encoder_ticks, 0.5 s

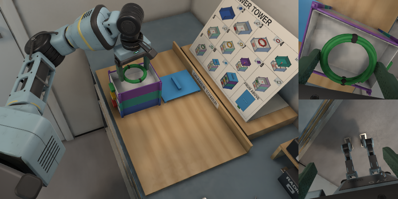R joints 149 3 -65 85 -62 115 -85, 364 33 1188, 0 0 -100, 0 -100 0, 110. L joints -58 69 113 104 95 -113 -49, 258 633 1010, 0 0 -100, -68 -73 0, 90. Torso joints 354. Camera 466 34 1644, -16 61 -78, 97 25 0
3740,2077,1306,3016,1348,3360,1084,110,1391,2838,3329,3227,3132,758,1491,90,354

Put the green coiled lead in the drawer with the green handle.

3741,2077,1306,3015,1348,3360,1084,110,1393,2829,3305,3234,3128,779,1482,80,353
